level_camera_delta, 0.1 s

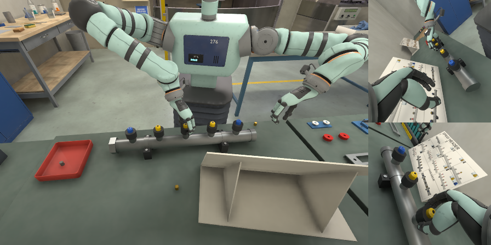R 7 418 454, 0 100 0, 54 0 -84, 35, tips 12 16 104, 21 62 105, 6 64 106. L 313 338 415, 0 100 0, 94 0 33, 25, tips 13 -21 105, 20 -58 106, 6 -58 106. Base. Camera 528, 0 65 76, 100 0 0

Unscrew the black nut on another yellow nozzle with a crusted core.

R500500500500548500511t500493500i500508500m500506500 L500500500500500500499t500500500 B500500500
